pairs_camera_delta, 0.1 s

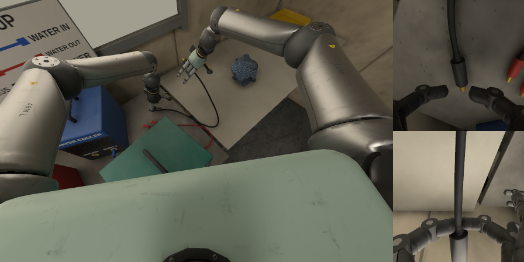R -30 -339 736, -37 12 92, -63 69 -35, 4, tips 0 -12 127, 23 78 145, 0 9 130, -23 78 145. L -244 -155 793, -20 34 92, -27 88 -38, 25, tips 0 22 129, 23 -101 131, 0 -20 130, -23 -103 129. Base. Camera 698, 0 -44 -90

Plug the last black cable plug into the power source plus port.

R: position x=+0 y=+0 z=-1 rotation rx=+0.0 ry=+0.0 rz=-0.1 grip=-4 thumb thumb_x=+0 thumb_y=+16 thumb_z=-10 index index_x=+0 index_y=+0 index_z=+0 middle middle_x=+0 middle_y=-28 middle_z=-22 ring ring_x=+0 ring_y=+0 ring_z=+0 | L: position x=+28 y=+0 z=+6 rotation rx=-0.1 ry=-1.1 rz=-4.5 grip=+1 thumb thumb_x=+0 thumb_y=+0 thumb_z=+0 index index_x=+0 index_y=-2 index_z=-2 middle middle_x=+0 middle_y=+0 middle_z=+0 ring ring_x=+0 ring_y=+0 ring_z=+0 | base forward=+0 left=+0 turn_left=+0.0
